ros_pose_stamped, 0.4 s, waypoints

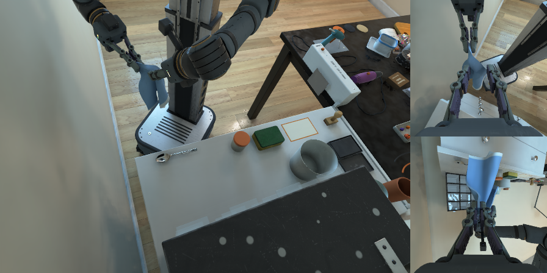R 279 7 980, 32 89 -33, -94 34 0, 3. L 286 88 1003, -25 -66 -71, -94 35 1, 35. Camera 655 334 1450, -48 -10 -87, -42 90 13
right_pose: {position: {x: 0.2792, y: 0.0066, z: 0.9802}, orientation: {x: -0.470, y: 0.667, z: 0.330, w: 0.474}}
right_gripper: {position: 0.0033}
left_pose: {position: {x: 0.2858, y: 0.0884, z: 1.0033}, orientation: {x: 0.529, y: -0.759, z: 0.215, w: 0.313}}
left_gripper: {position: 0.0351}

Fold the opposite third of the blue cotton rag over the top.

right_pose: {position: {x: 0.2790, y: 0.0072, z: 0.9803}, orientation: {x: -0.469, y: 0.668, z: 0.331, w: 0.474}}
right_gripper: {position: 0.0047}
left_pose: {position: {x: 0.2876, y: 0.0912, z: 1.0040}, orientation: {x: 0.529, y: -0.759, z: 0.214, w: 0.314}}
left_gripper: {position: 0.0353}
